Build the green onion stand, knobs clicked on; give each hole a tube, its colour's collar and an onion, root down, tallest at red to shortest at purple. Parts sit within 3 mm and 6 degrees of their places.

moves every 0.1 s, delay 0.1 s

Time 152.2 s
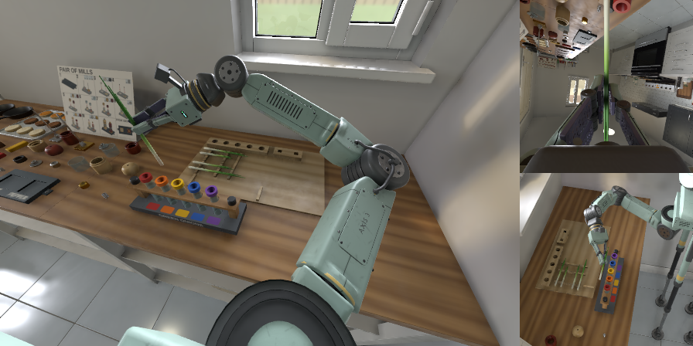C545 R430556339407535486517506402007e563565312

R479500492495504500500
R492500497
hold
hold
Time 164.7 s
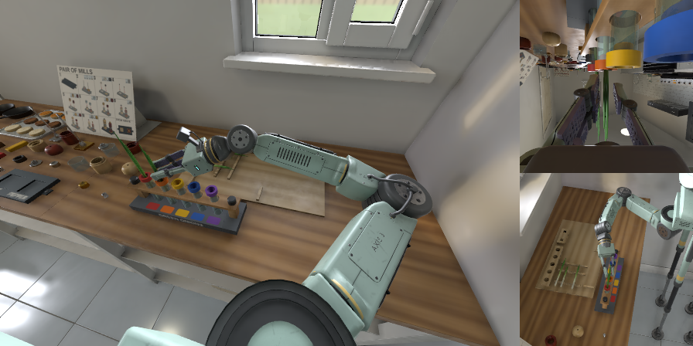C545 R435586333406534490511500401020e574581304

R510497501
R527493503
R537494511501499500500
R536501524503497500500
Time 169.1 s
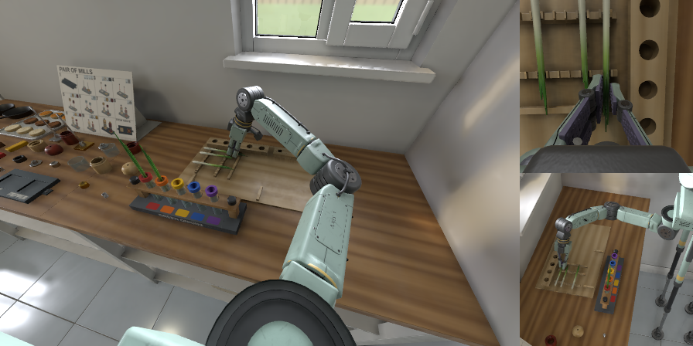C545 R474618395467594509527500596009e550587323

hold
hold
R500485500
R500471498499501501500
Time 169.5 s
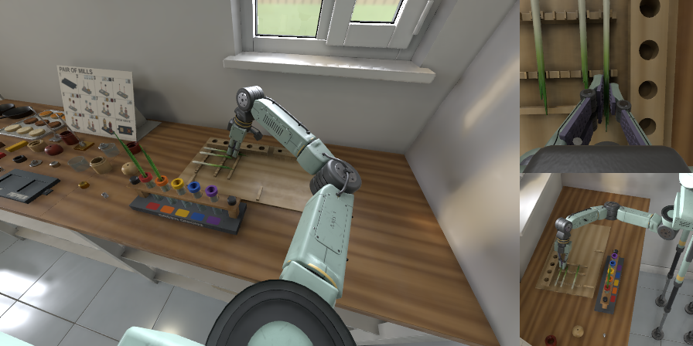C545 R475618395467594509527500596007e549586323

R497465490495505501500
R494469481489511502500e498482503
R493475478482518503500
R494478477476523504500
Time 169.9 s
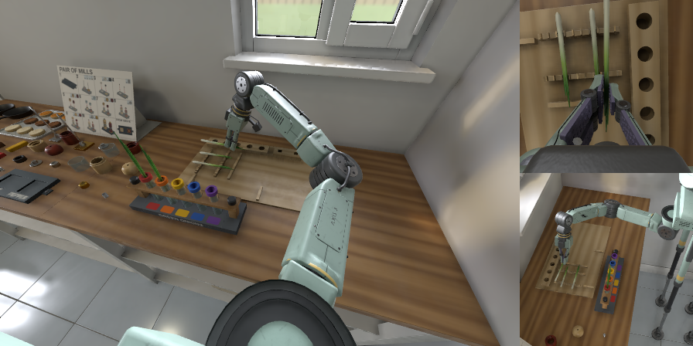C545 R473604390466594503538511592007e548579324

R493480475474525505500
R492478473473527505500
R491477472473526504500e503497498
R491476471473526505500e508497496
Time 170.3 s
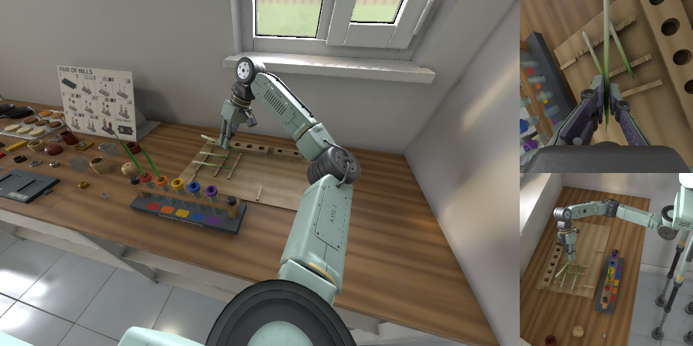C545 R470595379457588483566544561007e547578324

R491476471474526505500
R491476470473527505500
R491476471473526505500
R491476471473526505500
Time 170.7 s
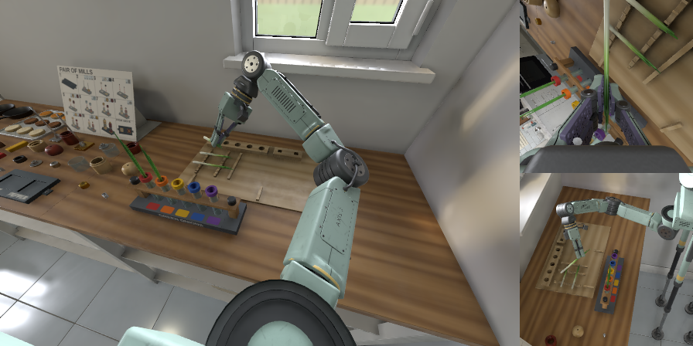C545 R466585366442576471576563511007e553580321

R491476472474526505500e524508484
R491476472474526505500e526506481
R491476471473527506500e528504479
R491475471473527506500e528504476
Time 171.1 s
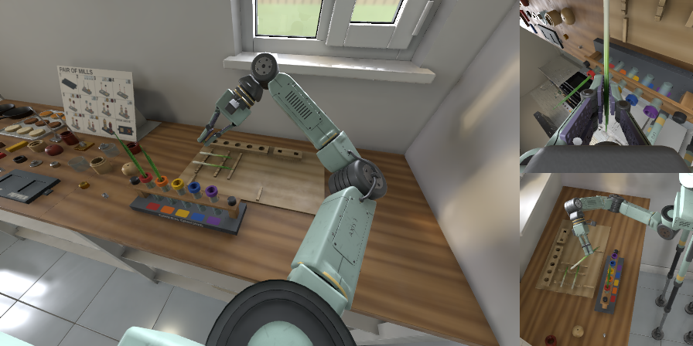C545 R462575354425560470566562458007e564582313

R491476472473526505500e529502474
R491475473473527506500
R491478474473527506500
R491477475474526505500
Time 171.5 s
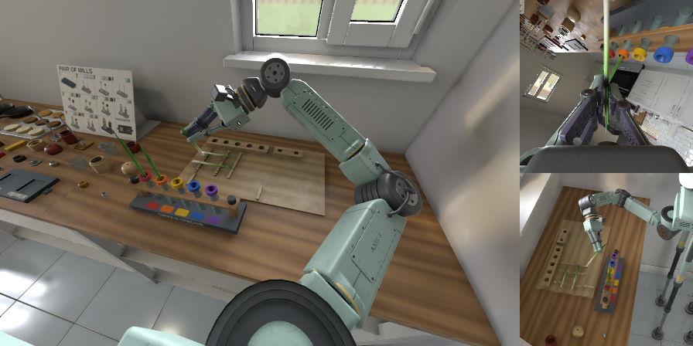C545 R458563342412544483537541417007e576579302

R490481477474526505500
R489486480475525505500e522467464
R482492482481520504500
R476496483488512503500
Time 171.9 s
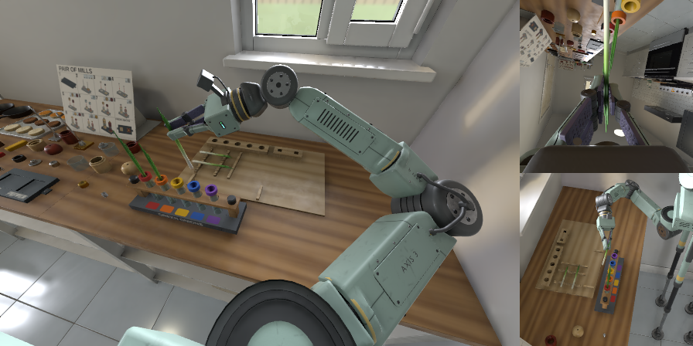C545 R453557333406535502500507400007e584566289

R482500490494505502500
R493500496
hold
hold
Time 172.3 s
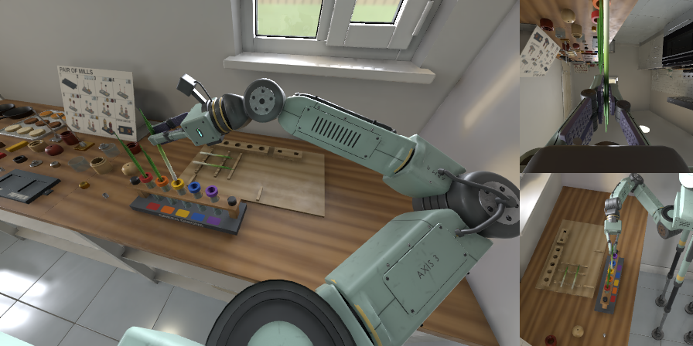C545 R447556329406534507493500400007e583562288

R499506502
R499513502
R499520501
R500525500
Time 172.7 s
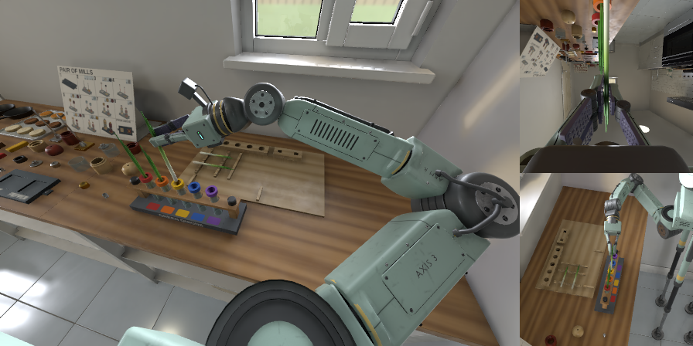C545 R447560330406534506493500400007e584564288

R500533500
R500540501e504514497
R500544500e503515497
R500542500e504516497
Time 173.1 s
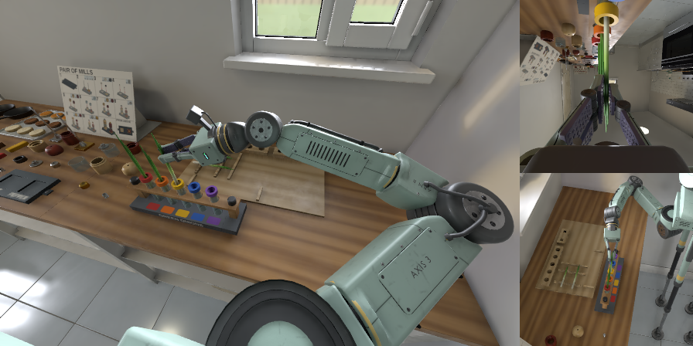C545 R447575330406533506493500400007e585571287

R501532500e502512498
R501519500e501508499
R500509499e500503500
Re500499500
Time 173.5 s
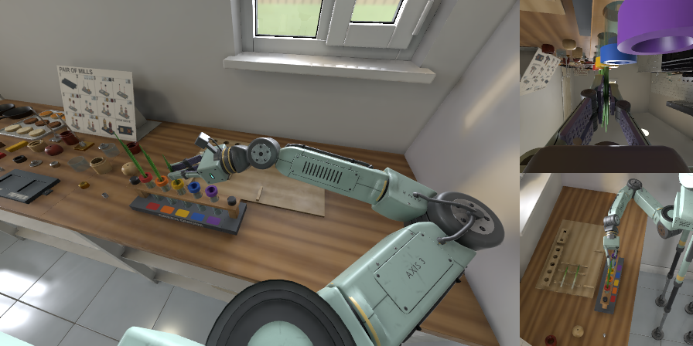C545 R447587330406533506493500400007e586576287

hold
hold
R500499501500500500513
hold
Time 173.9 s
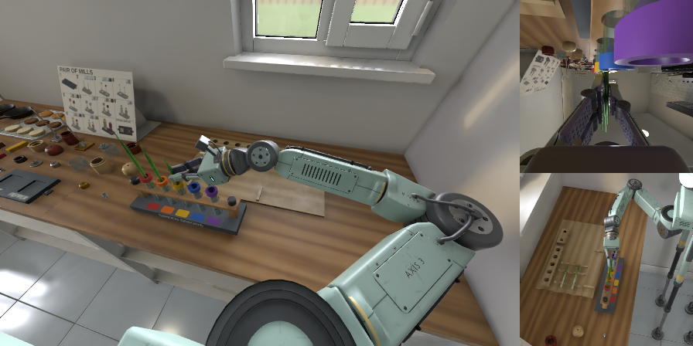C545 R447587330406534506493500400007e586575287

R500500500
hold
hold
hold
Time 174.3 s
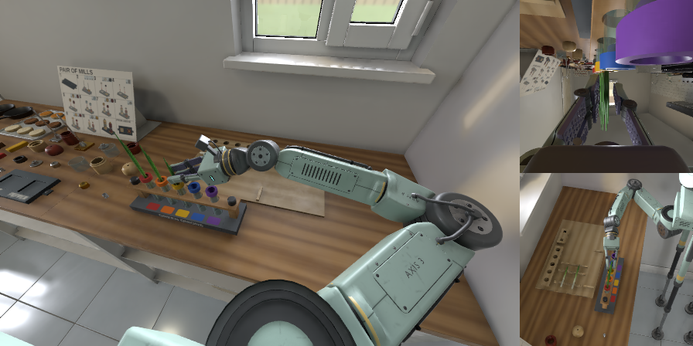C545 R447587330406534506493500400020e586575287

R510497499
R527493498
R534493504503497499500
R523498516509492498500
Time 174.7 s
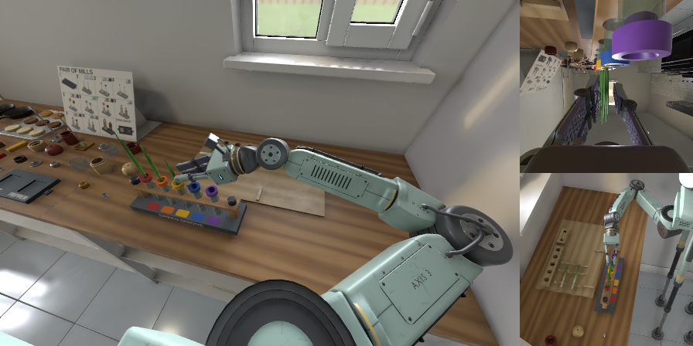C545 R456585330406534506494502400020e589581280

R512503521515485497500
R506505517521478496500
R505505512525474496500
R504506511527473496500e477512533
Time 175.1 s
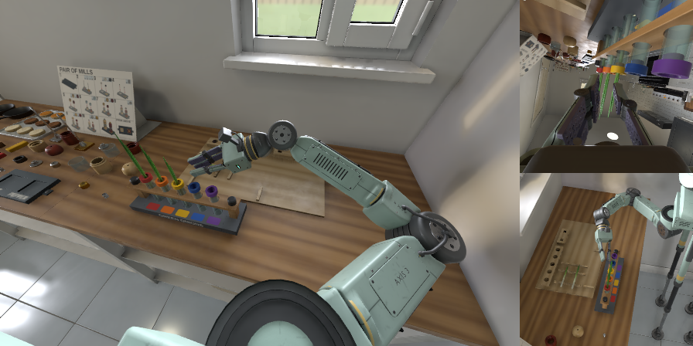C545 R460586337409539489524529407020e583593291

R505507512527474495500e479501530
R505507513526474495500e478496530
R506507515526473495500e477495529
R506508516527473496500e477491527
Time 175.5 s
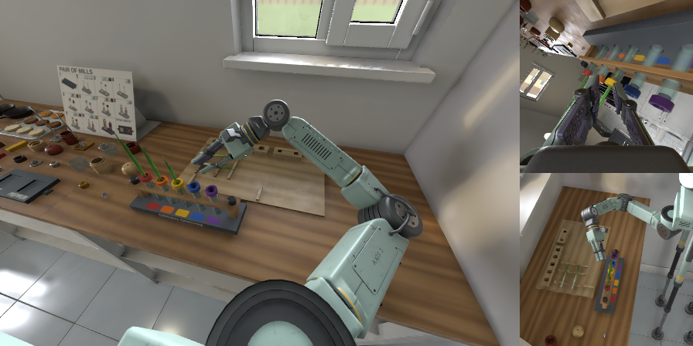C545 R462589343419552473557557440020e573593303

R507509517527473496500
R507510517527474495500
R507511518527474495500
R508510518527474495500
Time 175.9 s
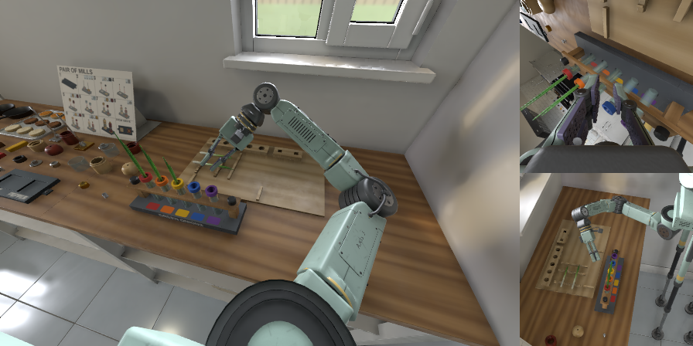C545 R466593350435569468574567492020e564589313

R508510519527473495500e485486513
R507510518527474496500e487487511
R506509517526474496500e491491507
R506509515526474495500e493492505
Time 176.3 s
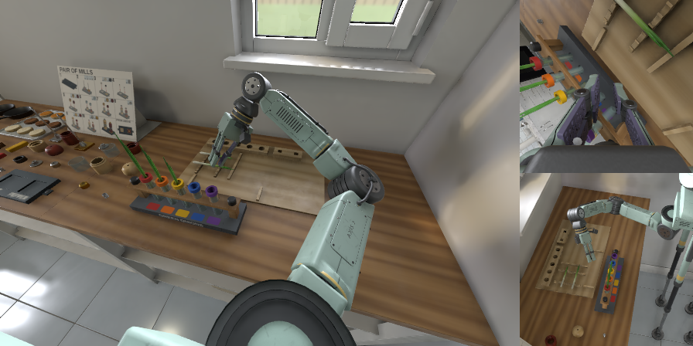C545 R469598358451584475570555546020e559585317

R506508515527474495500e497493502
R505508514527474496500e500495500
R505507514527474496500
R505507513527474495500
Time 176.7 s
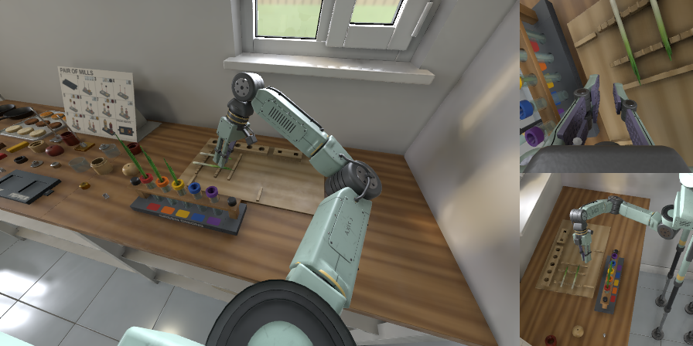C545 R471602364463593494547524585020e558584318

R504511515522478496500
R504518521515484497500
R504519520508492499500
R502510510503497500500
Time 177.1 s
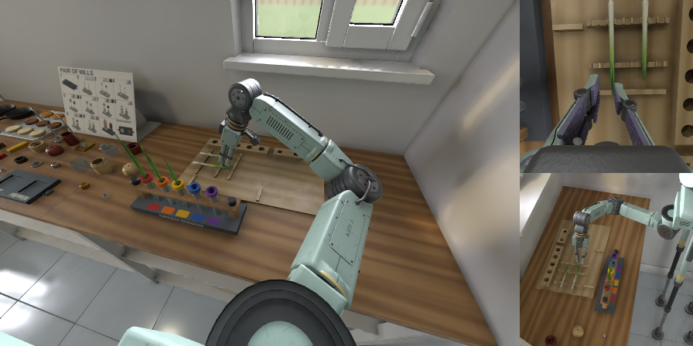C545 R473608372467594508525501597020e559587317

hold
hold
R500500500
R496507501
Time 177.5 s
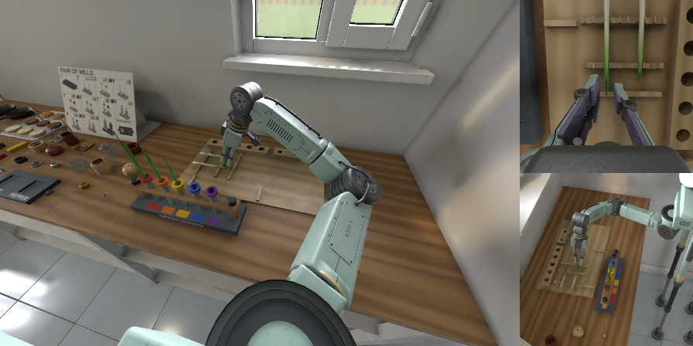C545 R473608372467594508524500597020e559587317

R489518502e497505502
R488525502
R493524502
R498516501
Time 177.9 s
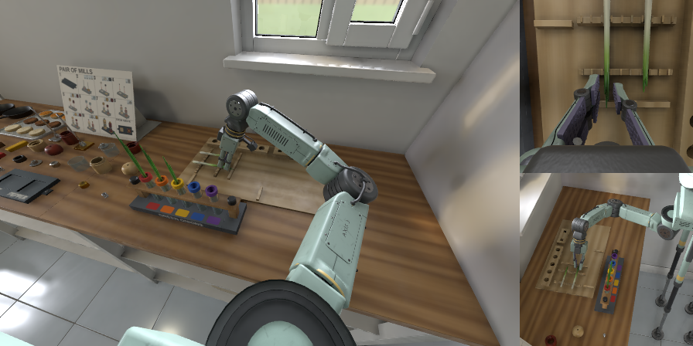C545 R469616373467594508524500597020e558590317

R500507500
hold
hold
R500500500500500500489
hold
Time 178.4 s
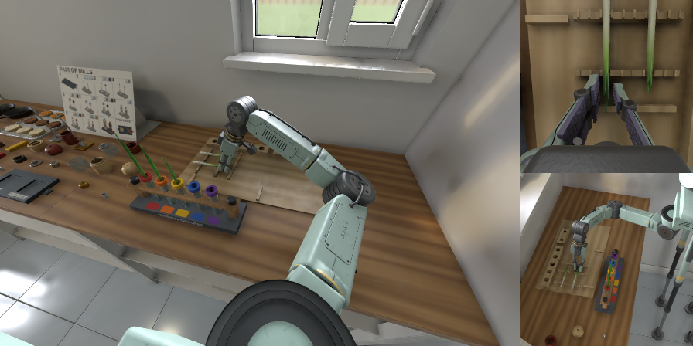C545 R469618373467594508524500597020e558591317

hold
hold
hold
R500500500500500500497
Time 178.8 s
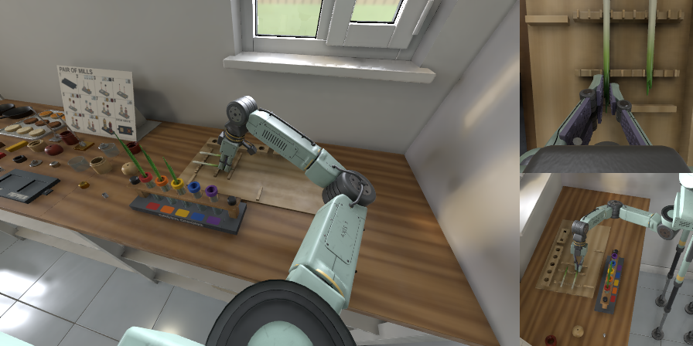C545 R469618373467594508524500597009e558591317

hold
hold
R500486500
R500471499499501500500
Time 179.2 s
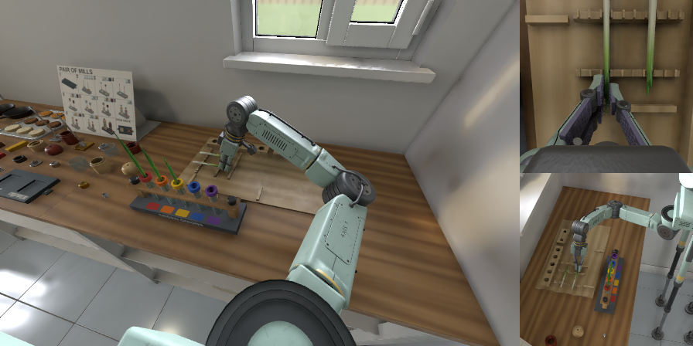C545 R469616373467594508524500597007e557590317

R499465492495506501500
R499468486489512502500e496481504
R500473484482518503500e497484503
R500477483476523504500e496490503
